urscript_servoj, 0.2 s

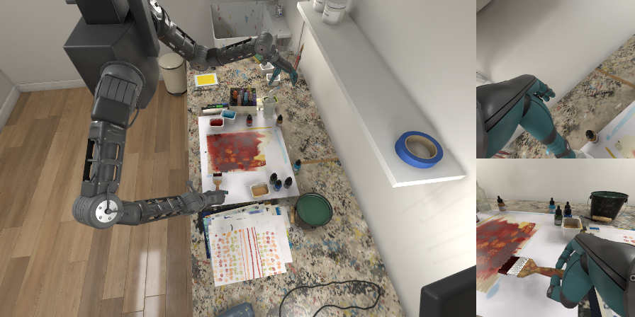R joints -26 65 -33 103 45 3 41, 295 -288 43, -1 54 -84, 100 3 1, 4, tips 18 34 106, 18 63 108, 6 44 66, -10 41 58. L joints 30 14 -20 96 14 -83 17, 627 173 300, 1 -1 -100, -100 9 -1, 96, tips 15 12 123, 21 -106 124, 4 -106 125, -13 -107 122. Torso joints 536. Base. Camera 379 -827 1125, 2 56 -83, 100 -3 0
servoj([-0.4594, 1.1379, -0.5718, 1.8059, 0.7830, 0.0520, 0.7108]) # right
rq_move(244) # right
set_thumb([0.018, 0.034, 0.106]) # right
set_index([0.018, 0.063, 0.108]) # right
set_middle([0.006, 0.044, 0.066]) # right
set_ring([-0.010, 0.041, 0.058]) # right
servoj([0.5218, 0.2430, -0.3436, 1.6728, 0.2415, -1.4443, 0.2893]) # left
rq_move(0) # left
set_thumb([0.015, 0.012, 0.123]) # left
set_index([0.021, -0.106, 0.124]) # left
set_middle([0.004, -0.106, 0.125]) # left
set_ring([-0.013, -0.107, 0.122]) # left
set_torso([0.536])
set_base([0.000, 0.000, 0.0000])

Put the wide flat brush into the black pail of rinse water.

servoj([-0.4571, 1.1394, -0.5722, 1.8077, 0.7842, 0.0505, 0.7125]) # right
rq_move(255) # right
set_thumb([0.018, 0.041, 0.103]) # right
set_index([0.019, 0.056, 0.105]) # right
set_middle([0.006, 0.044, 0.064]) # right
set_ring([-0.010, 0.042, 0.057]) # right
